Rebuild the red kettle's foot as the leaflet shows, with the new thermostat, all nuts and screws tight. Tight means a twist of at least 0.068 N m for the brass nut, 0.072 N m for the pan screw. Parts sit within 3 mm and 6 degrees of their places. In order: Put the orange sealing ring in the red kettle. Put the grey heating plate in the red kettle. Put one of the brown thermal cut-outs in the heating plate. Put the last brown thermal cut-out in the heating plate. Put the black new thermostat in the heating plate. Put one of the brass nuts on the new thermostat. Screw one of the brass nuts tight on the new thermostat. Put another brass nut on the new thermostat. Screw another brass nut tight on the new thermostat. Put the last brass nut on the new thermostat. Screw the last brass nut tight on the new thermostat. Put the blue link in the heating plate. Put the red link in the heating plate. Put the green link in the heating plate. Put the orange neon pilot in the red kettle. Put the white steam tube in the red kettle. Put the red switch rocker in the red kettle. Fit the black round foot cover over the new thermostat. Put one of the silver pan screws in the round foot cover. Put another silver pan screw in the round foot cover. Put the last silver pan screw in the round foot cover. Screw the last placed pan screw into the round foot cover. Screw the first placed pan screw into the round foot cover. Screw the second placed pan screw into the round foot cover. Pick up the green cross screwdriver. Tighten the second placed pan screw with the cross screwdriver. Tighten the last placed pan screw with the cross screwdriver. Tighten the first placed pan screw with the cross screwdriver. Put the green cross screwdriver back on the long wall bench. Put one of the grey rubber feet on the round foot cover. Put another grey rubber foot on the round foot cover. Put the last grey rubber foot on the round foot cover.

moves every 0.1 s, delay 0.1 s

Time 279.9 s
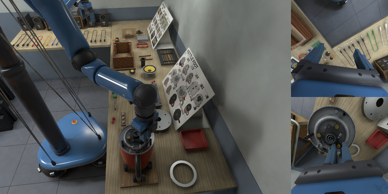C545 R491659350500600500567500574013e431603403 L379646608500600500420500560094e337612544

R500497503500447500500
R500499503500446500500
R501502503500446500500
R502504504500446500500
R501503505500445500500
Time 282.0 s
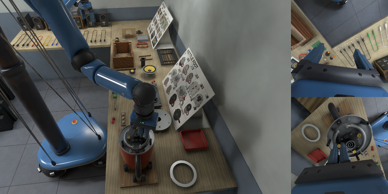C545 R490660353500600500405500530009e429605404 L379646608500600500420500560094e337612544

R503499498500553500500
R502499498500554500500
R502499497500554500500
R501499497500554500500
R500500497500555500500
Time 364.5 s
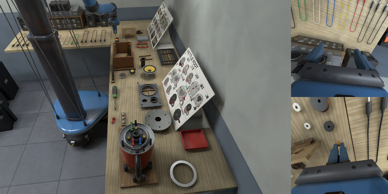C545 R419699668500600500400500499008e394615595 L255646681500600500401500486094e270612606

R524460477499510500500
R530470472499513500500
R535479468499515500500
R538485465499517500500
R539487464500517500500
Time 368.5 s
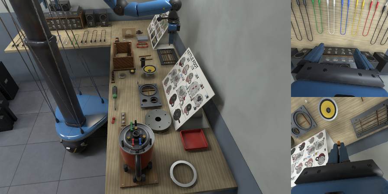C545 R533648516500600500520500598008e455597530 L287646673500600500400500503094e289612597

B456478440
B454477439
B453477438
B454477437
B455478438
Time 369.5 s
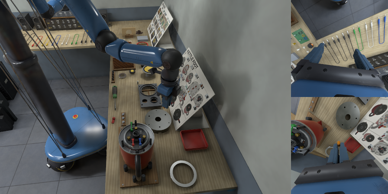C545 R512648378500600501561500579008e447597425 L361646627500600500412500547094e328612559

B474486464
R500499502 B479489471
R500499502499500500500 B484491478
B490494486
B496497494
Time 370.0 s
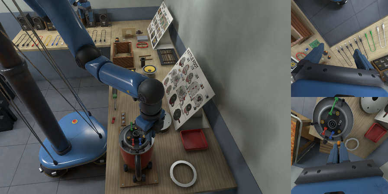C545 R494648342500600500571500571008e437597397 L377646609500600500418500558094e336612545

hold
hold
hold
hold
hold
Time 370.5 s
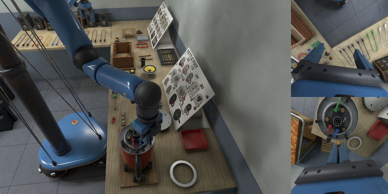C545 R493648340500600500571500570008e436597395 L379647608500600500419500559094e337612544

R495506494
R492511492500501500500
R494508495
hold
hold
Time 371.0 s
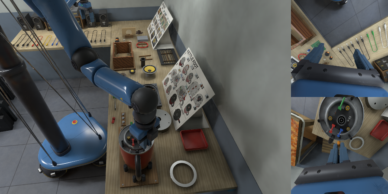C545 R491651337500600500572500569008e435597394 L378646608500600500419500559094e337612544

R500500500
hold
R500501501
R501502502
R501504502
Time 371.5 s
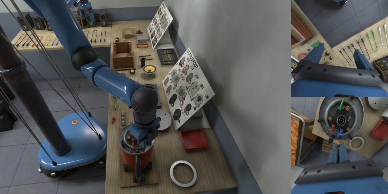C545 R491651337500600500572500569008e435597395 L378646608500600500419500559094e337612544

R500505501
R500505501
R500505500
R500505500
R500504500
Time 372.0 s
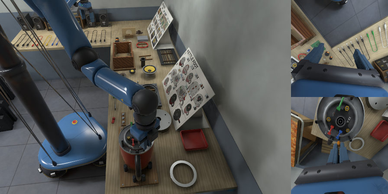C545 R491654338500600500572500569008e435597395 L378646608500600500419500559094e337612544

R500504500
R500505500
R500505500
R499505500
R499505500
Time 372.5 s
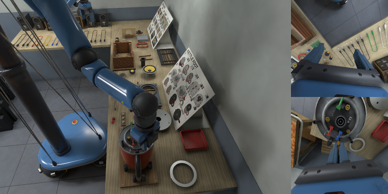C545 R491657338500600500572500569008e435597395 L378646608500600500419500559094e337612544

R500505500
R500504500
R500504500
R500505500
R500505500
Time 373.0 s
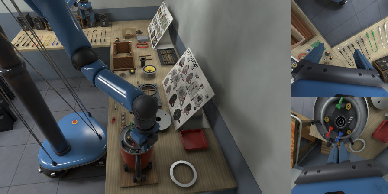C545 R491660338500600500572500569008e435597395 L378646608500600500419500559094e337612544

hold
hold
hold
R499501500500500500514
R499501500500500500505
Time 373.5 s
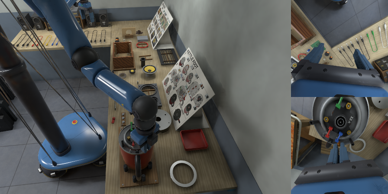C545 R491660338500600500572500569008e435597395 L378646608500600500419500559094e337612544

hold
hold
hold
hold
R500498500
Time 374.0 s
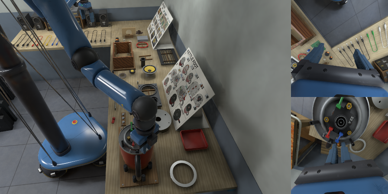C545 R491661338500600500572500569013e435598395 L378646608500600500419500559094e337612544

R500492500
R500486500
R500484500
R500485500
R500490500
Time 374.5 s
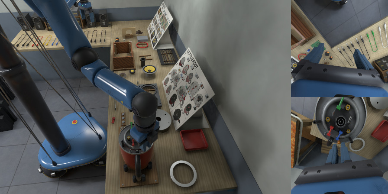C545 R491656338500600500572500569013e435598395 L378646608500600500419500559094e337612544

hold
hold
hold
R498496522500496500508
R496493545500492500500
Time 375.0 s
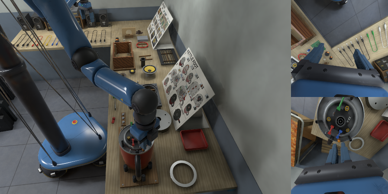C545 R491653339500600500572500570013e435597395 L378646608500600500419500559094e337612544

R495496555500490500500
R495498556500489500500
R495500556501489500500
R496501555501490501500
R496502555501490501500
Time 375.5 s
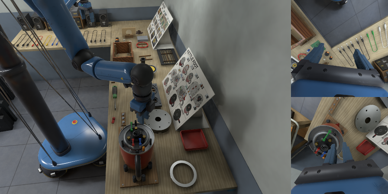C545 R489651369500600500557500582021e426610413 L378646608500600500419500559094e337612544

R495504554501489500500
R495510553500490500500
R496516553500490500500
R496519553501490500500
R495519551501490500500
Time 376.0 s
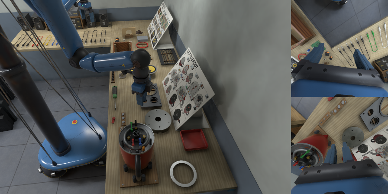C545 R486657398500600499539501592021e416616427 L378646608500600500419500559094e337612544

R495519551501490500500
R496520551501491500500
R496520551501491500500
R496519551501490500500
R496519551500490500500
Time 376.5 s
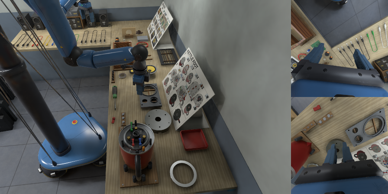C545 R484668427500600500522500598021e406618435 L378646608500600500419500559094e337612544

R496519551500490500500
R496519551501490500500
R496519551501491499500
R497519551501491499500
R497519551501490500500
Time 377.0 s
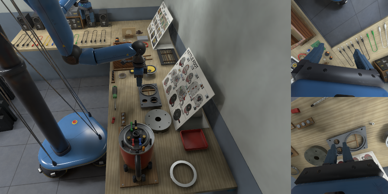C545 R482678455500600499503501600021e403619439 L378646608500600500419500559094e337612544

R497519551501490500500
R496520551501490500500
R497522549501491500500
R497526545501492500500
R498531537501493500500
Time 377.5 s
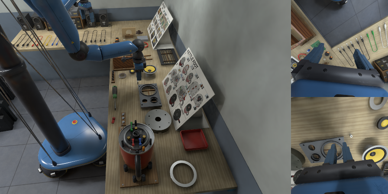C545 R480690483500600499485501599021e410617445 L378646608500600500419500559094e337612544

R499531528501495500500
R500519515501497500500
R500506505
R500500500
hold
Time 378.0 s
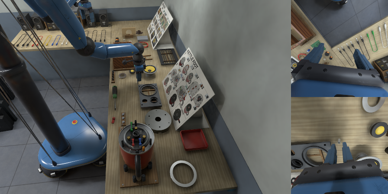C545 R479701493499600500478500598021e416615452 L379646608500600500419500559094e337612544

hold
hold
R500504500
R500509500
R500512500500500499500
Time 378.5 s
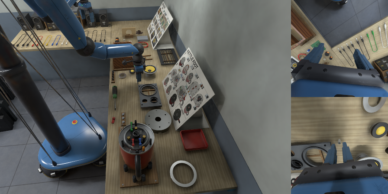C545 R479702493500600500478500598021e416615452 L378646608500600500419500559094e337612544

R500512500
R499508500
hold
hold
R500499500500500500478
hold
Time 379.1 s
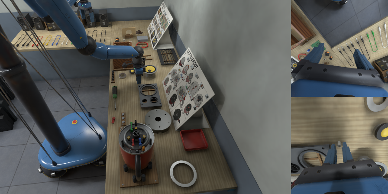C545 R479706493500600500478500598021e418615453 L378646608500600500419500559094e337612544

hold
hold
hold
hold
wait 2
R500482493500503500500
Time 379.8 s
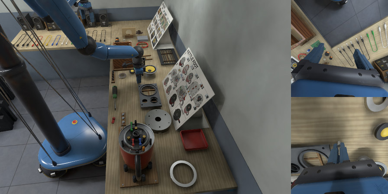C545 R479706493500600500478500598009e418615453 L378646608500600500419500559094e337612544

R501465486500506500500
R500461474500511500500
R500463464500516501500
R501467460500518501500
R502471459499519500500
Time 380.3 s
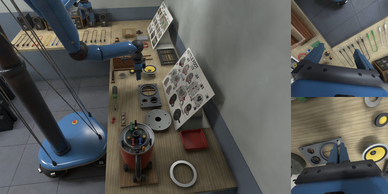C545 R480688480500600501498499600009e409618446 L378646608500600500419500559094e337612544

R502476455499520500500
R502481451499522501500
R502482448500523501500
R502481447500523500500
R502482447499523500500
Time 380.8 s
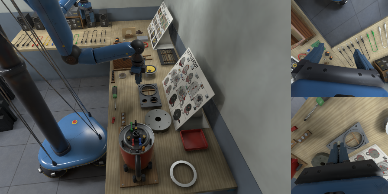C545 R481676454500600501537499593008e402619439 L378646608500600500419500559094e337612544

R501483447499522501500
R501482447499522501500
R502481447499522500500
R501482447499522500500
R500483446499523500500
